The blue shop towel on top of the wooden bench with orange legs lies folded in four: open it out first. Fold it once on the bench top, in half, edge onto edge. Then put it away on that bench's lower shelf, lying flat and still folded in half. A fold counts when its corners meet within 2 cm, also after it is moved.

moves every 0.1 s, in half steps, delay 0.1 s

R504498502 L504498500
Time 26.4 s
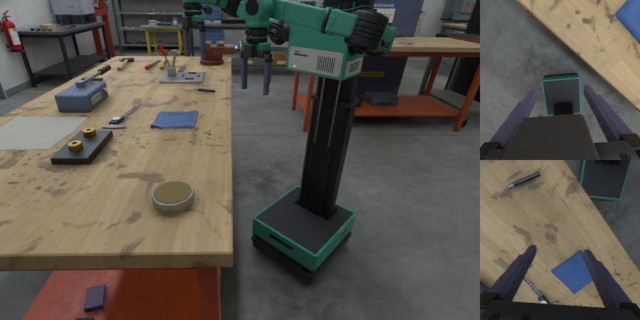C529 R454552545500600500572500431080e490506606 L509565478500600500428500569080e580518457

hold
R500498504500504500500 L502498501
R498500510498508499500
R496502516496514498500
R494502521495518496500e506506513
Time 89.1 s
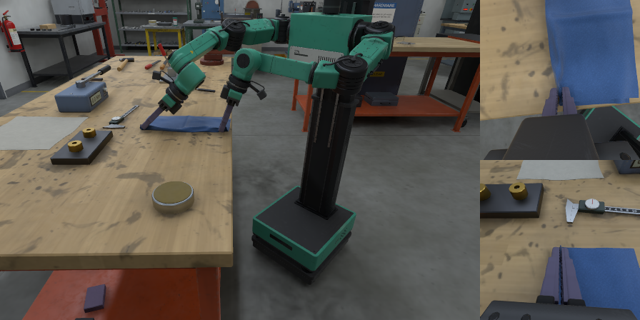C529 R416595475428569492500512599002e490531541 L481596473465594500501501600007e576548462

R511440515496496472500 L507438514498502510500
R512432518496494466500 L508430516497502512500
R513430516496494466500 L509428515497502512500
R521428513495496470500 L517426505497504507500
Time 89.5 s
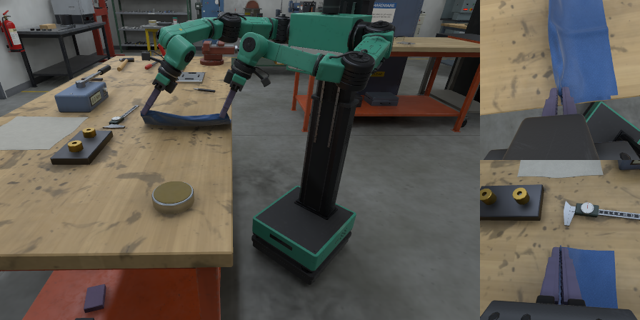C529 R418583478445583489500514599002e486525547 L482583476458591499502502600007e578544459

R530426510493498475500 L526424493497508501500
R545424507492500482500 L541422480497512492500
R559424503490500487500 L552422467494514487500
R571432496490502492500 L562432454493518484500
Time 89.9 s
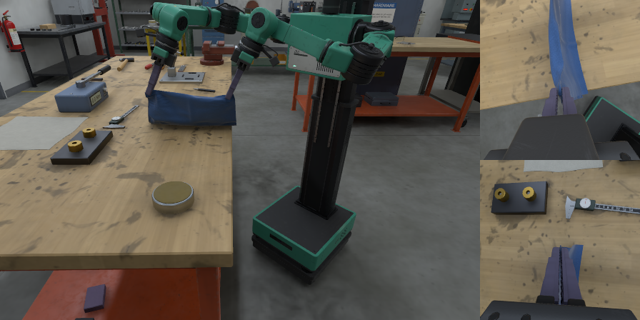C529 R425567479460590483501519598002e485518552 L489567473459591499509505599008e581538456

R580448489490504492500 L569448442492520484500
R591470479492506493500 L574468424490522483500
R599488469494506493500 L578486413489524485500e550480477
R602496462493506495500 L583496408490524487500
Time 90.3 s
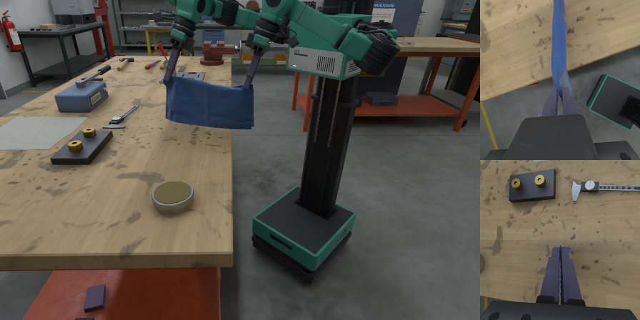C529 R442557477464590478505526596002e484512559 L503558460470595498525510596008e588532452

R605500460491508494500 L585498407490524487500
R608502464493508495500e513486477 L586500410490522487500
R608504468494506493500e516486472 L588502417490522487500
R611508472497504492500 L593508430492520488500
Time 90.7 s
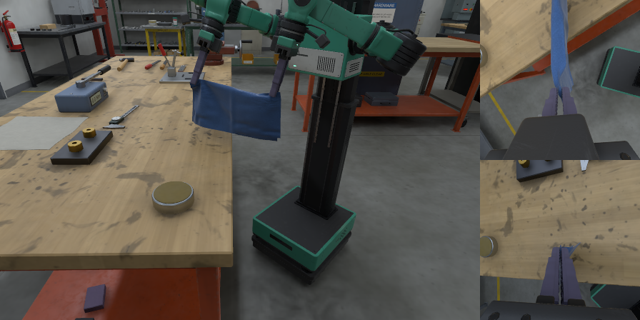C529 R461558469465590475510530595002e485510556 L519558442477597496540513591008e601530448

R616516476499502493500 L599514443494516489500
R620520480499500493500 L602518451496512490500
R622520482499498493500 L604518456497512490500
R620520482500498494500 L605520460498512488500
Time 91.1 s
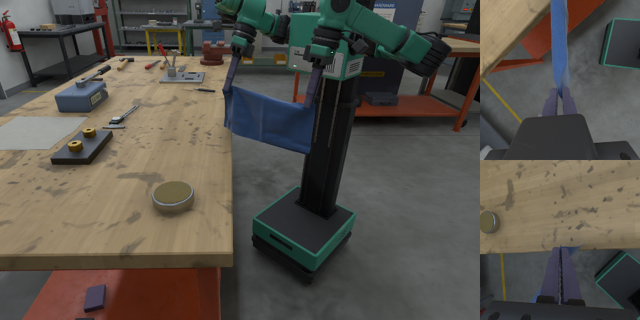C529 R490561463470592474514531594002e489508550 L543561427485599494554513583008e617531447

R619524484500500494500 L604522462498512488500
R610538489501500492500 L597536468499510491500
R597554496 L588552480499508493500
R580574505502498494500 L575572496
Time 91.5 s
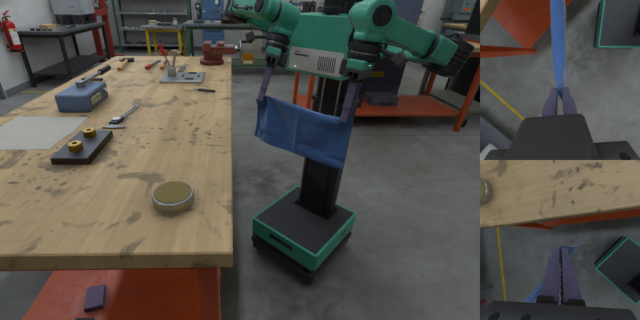C529 R514569460474593475515530594002e496508540 L565568419490599495561510578008e633532450

R568592514504498495500 L565588509
R560600518504500495500 L562598517
R559604520504500495500e522538468 L562602519
R560604518504500495500 L562604517
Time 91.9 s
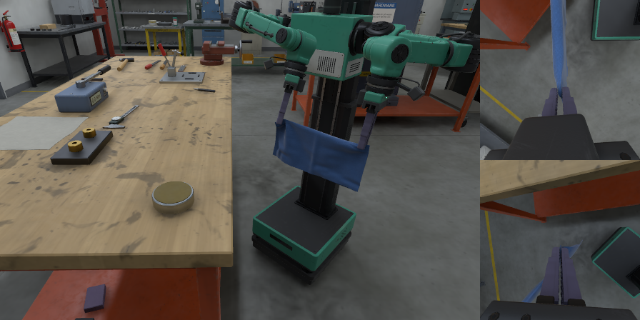C529 R529589462477595478515526595002e500515533 L579588421492600494562510578008e649531458

R560604518504500495500 L560604518
R553606519 L553606517
R544606520502500496500 L546606519
R533606520502500496500 L535606521498500499500
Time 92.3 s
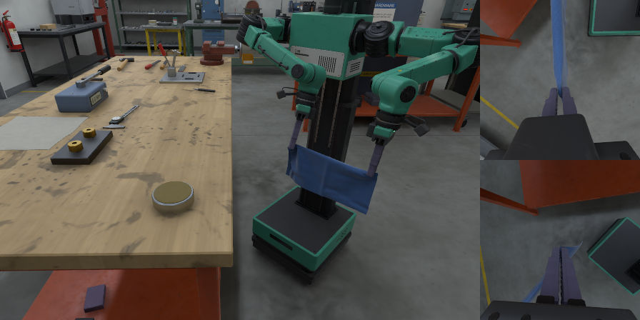C529 R540609465478596480516523596002e506526526 L590609424492600495562509578008e656528464

R523608522502500496500 L526606521496500498500
R519608523 L521608522496500500500
R518608520499500497500e522580505 L520608521
R516604519501500498500e522592515 L520602521496500500500
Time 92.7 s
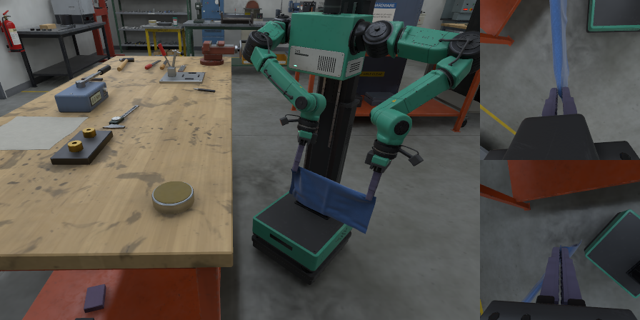C529 R546633469481596482516521596002e512539523 L596633428492599493563510577008e655532463

R514594519502500496500e521586522 L517594518
R510572517e520564519 L512570513
R506548513e516538513 L509546510
R501522507 L506520507
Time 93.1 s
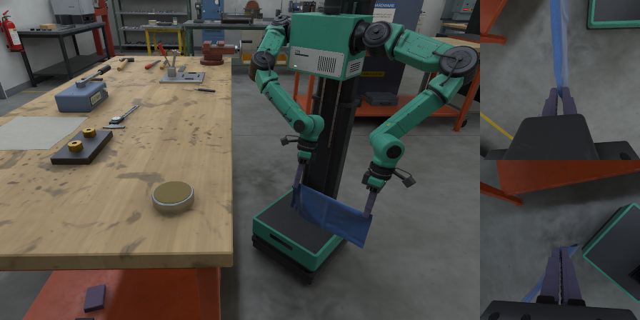C529 R550655473483597483517520596002e517556527 L600654432492599492563511577008e651541461

hold
L500498500
hold
hold
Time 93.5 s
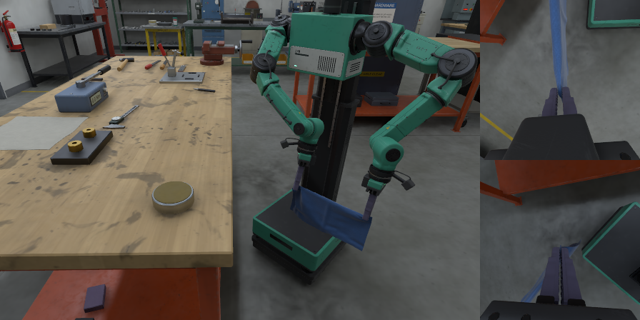C529 R550657473483597482517521596002e518558527 L601656432492599492563511577008e651542461

hold
R497498503 L499496502
R495498502 L497496503
hold
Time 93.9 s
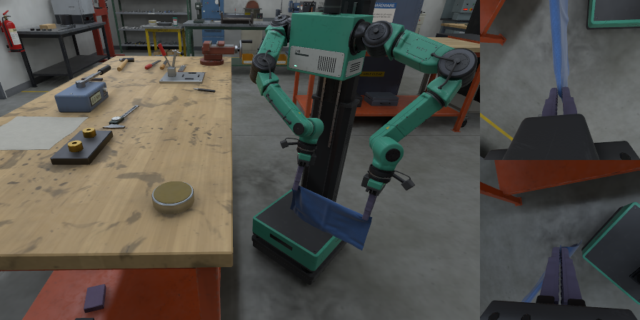C529 R549657473483597482517520596002e518558527 L600656432492599492563512577008e651542461

hold
hold
hold
hold
hold
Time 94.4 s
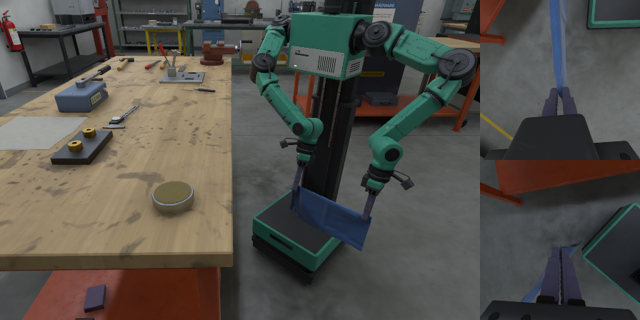C529 R549657473483597482517520596002e518558527 L600656432492599492563512577008e650542461

hold
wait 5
R499500502
R499506502e500508500 L501504503e497504497
R500514504e500518500 L501514503e497512497
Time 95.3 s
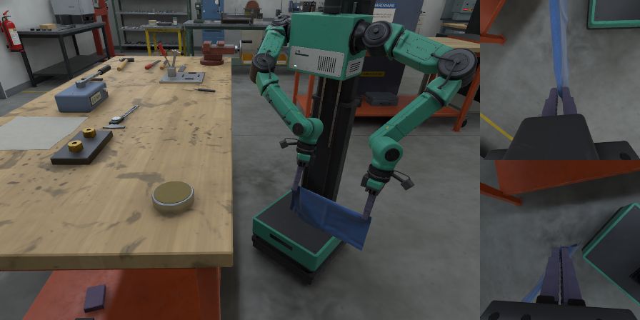C529 R549657473483597482517520596002e518558527 L600656432492599492563512577008e650542461

R500522504e499526502 L500522500e498524499
R499530502e500532500 L502530501e500534500
R499540502e503540499 L501540503e500542500
R499546502e504546500 L499546502e496546498
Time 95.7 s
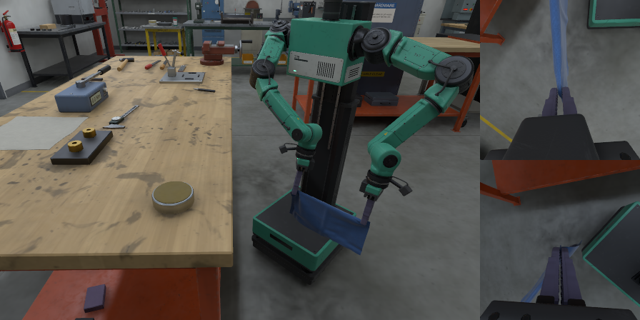C529 R549663473483597482517520596002e518564527 L600662432492599492563512577008e650547461

R499548502e504546502 L499546502e496546498
R499546502e504546502 L499544502e498546499
R499540502e502542501 L501540503498500499500e500542500
R499538502e500540500 L502538501e498540499
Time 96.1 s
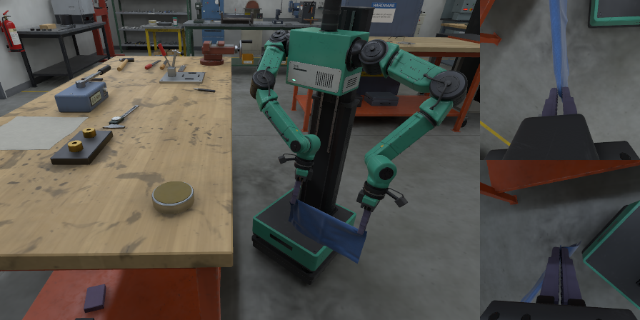C529 R549673473483597483517520596002e519574528 L600671432492599492562512577008e650557460

R499538502e500542500 L500540500e498542499
R499538502e500540500 L501538503e500542500
R499538502e500540500 L499538502e500540500
R501538503e500540500 L501538503e500540500
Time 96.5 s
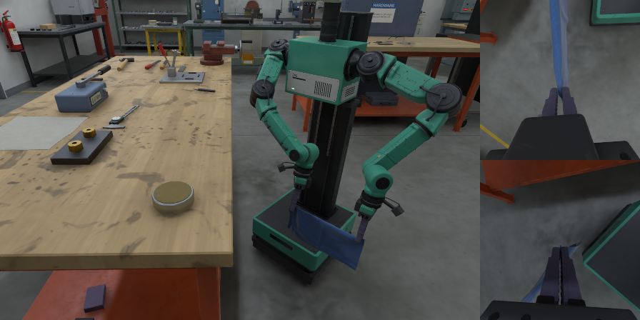C529 R549682473483597482517520596002e519583528 L600681432492599491563512577008e650566460

R501540503e500542500 L500540500e500542500
R499542502e500544500 L500542500e500544500
R499544502e500546500 L499542502e500546500
R499544502e500546500 L501542503e500544500
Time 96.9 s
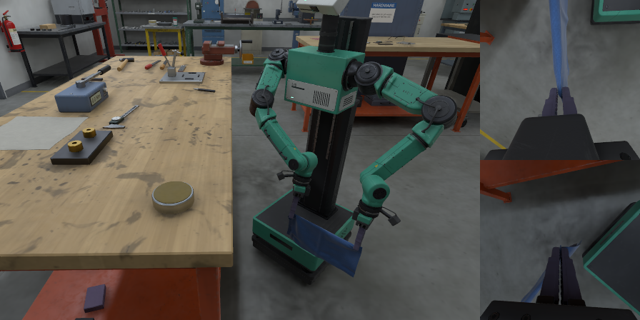C529 R549692473483597482517520596002e519592528 L600691432492599491563512577008e649575460

R499542502e500544500 L502542501e500544500
R499540502e500544500 L500542500e500544500
R499540502e500544500 L501542503e500544500
R499544502e502544501 L499542502e500544500
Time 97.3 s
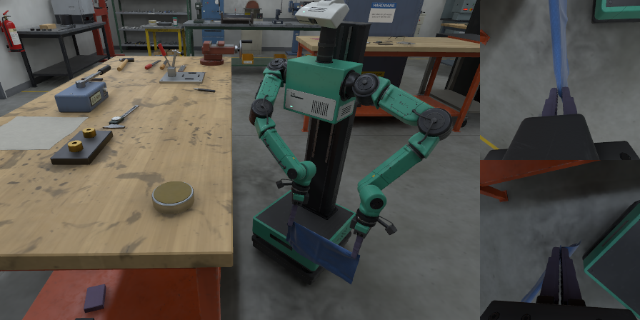C529 R549701473483597482517520596002e519601528 L600701432492599491563512577008e650585460

R499542502e502542501 L500540500e500542500
R501536503e500540500 L500536500e500540500
R501536503e498540499 L502536501e500540500
R499540502e500542500 L501540503e500544500
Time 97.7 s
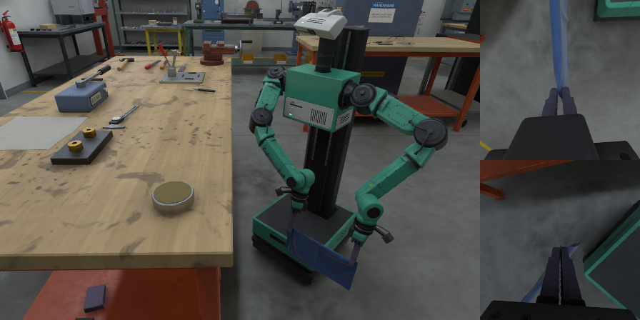C529 R549709473483597483517520596002e519611528 L600708432492599491563512577008e649594460

R499542502e502544501 L499542502e500544500
R499540502e500542500 L500538500e500542500
R499534502e496538498 L500532500e502538501
R499524502e494532500 L501524503e504532502
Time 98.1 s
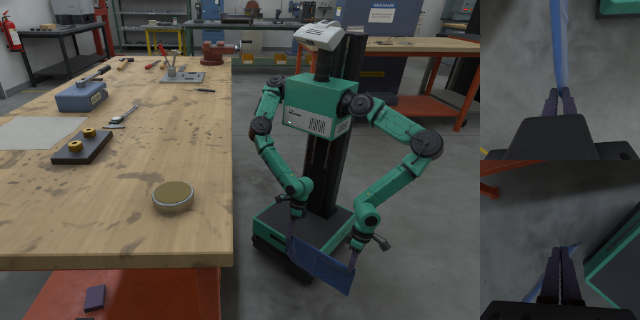C529 R549720473483597482517520596002e519620528 L600718432492599491563512577008e650603460

R499514502e496522498 L501516503e502520501
R500506500 Le500510500
hold
hold
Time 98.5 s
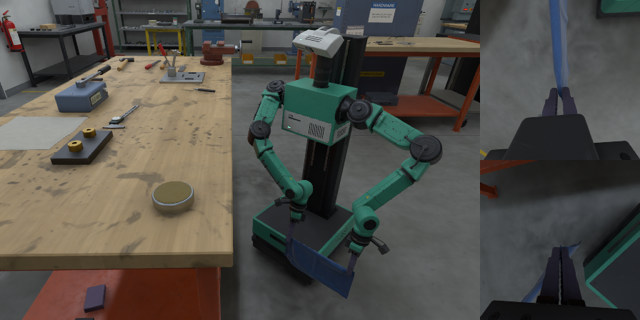C529 R549722473483597483517520596002e518624527 L600721432492599491563512577008e650608461

hold
L500500500
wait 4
Re496504500 Le502502501
hold
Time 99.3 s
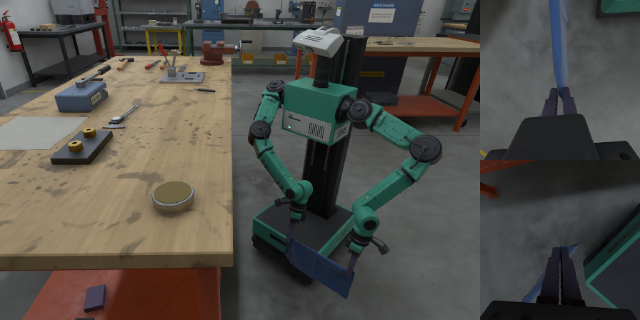C529 R549722473483597482517520596002e518624527 L600721432492599491563512577008e650608461

R499498502e492506499 L499496502e506506502
Re492506499 L499496502e507508503
Re490510498 Le509510504
Re490510498 Le507510503
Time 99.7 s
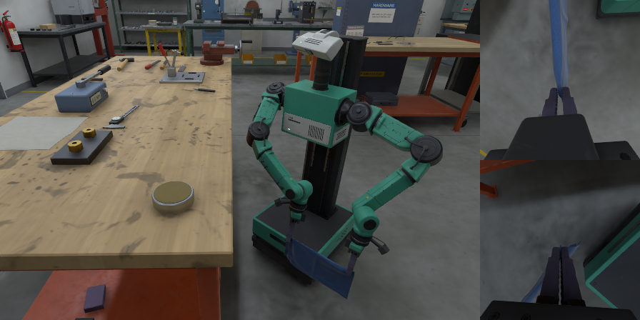C529 R549723473483597482517521596002e516626527 L600721432492599491563512577008e651609461

Re490512498 Le509510506
R499496502e489512500 Le509512506
Re487514499 Le510514506
Re488514497 Le512516507
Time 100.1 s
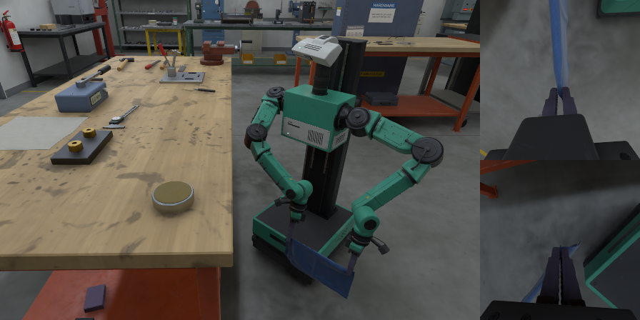C529 R549722473483597482517521596002e514628527 L600721432492599491563512577008e653611462

Re488516497 Le511516509
Re487518499 L500496500e511518509
Re487518499 Le511520509
Re489520500 Le513522512
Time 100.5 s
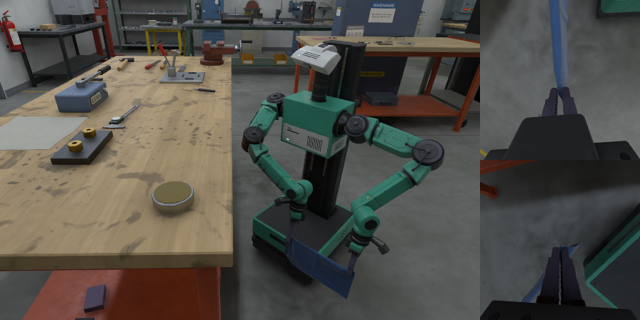C529 R549722473483597482517521596002e511631527 L600721432492599491563512577008e656614464

Re489520500 Le511522511
Re489520500 Le511522511
Re489520500 Le510524513
Re491520501 Le512526513
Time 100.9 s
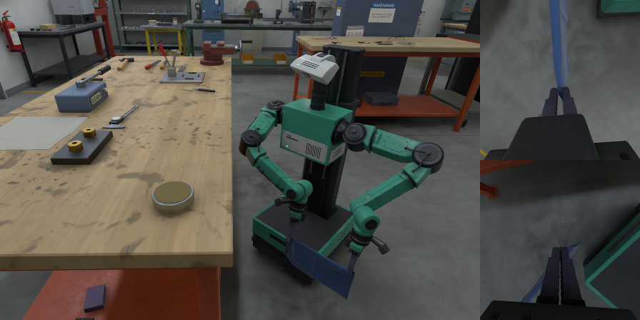C529 R549722473483597482517521596002e509636526 L600721432492599491563512577008e659619467

Re493520501 Le510526513
Re494518500 Le507522509
Re494520500 Le506524511
Re493522501 Le509530515
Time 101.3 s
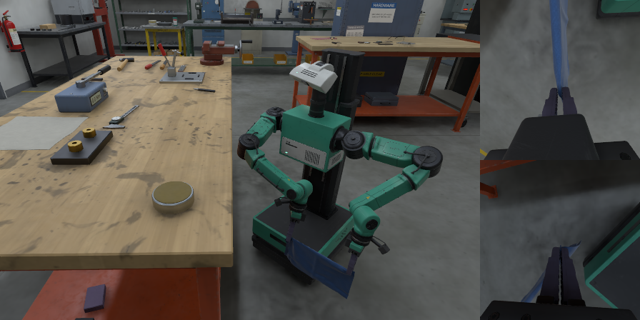C529 R549722473483597482517521596002e507640527 L600721432492599491563512577008e661624469

Re493522501 Le509532515
Re493524501 Le508532512
Re495522502 Le508532512
Re496518500 Le507530509
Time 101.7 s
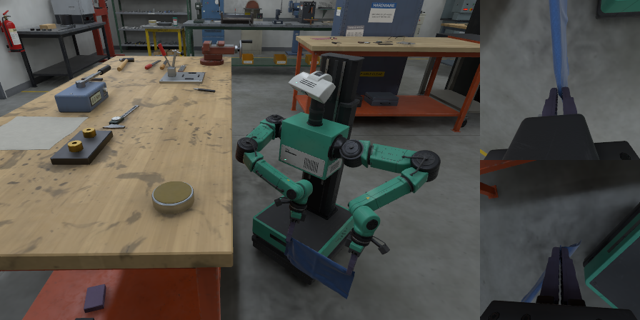C529 R549722473483597482517521596002e505645527 L600721432492599491563512577008e663630473

Re497518501 Le505526509
Re497518501 L498500499e503526508
Re497520501 Le505532509
Re497522501 Le506536511
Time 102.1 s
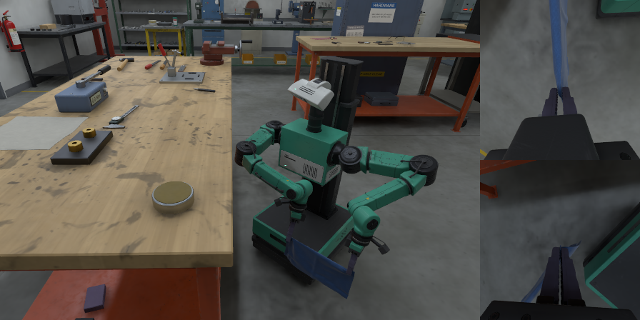C529 R549722473483597482517521596002e504648527 L600721432492599491563512577008e664636475

Re497524503 Le506538511
Re497526503 Le506542511
Re497524501 Le505542509
R499500502e499522502 Le504536506
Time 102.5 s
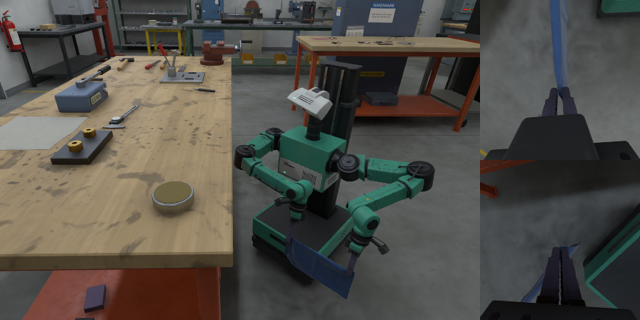C529 R549722473483597482517521596002e503653528 L600721432492599491563512577008e666644477

Re499518502 Le503530503
Re500516500 Le503526503
R500500500e500514500 Le501524503
Re500512500 Le500522500
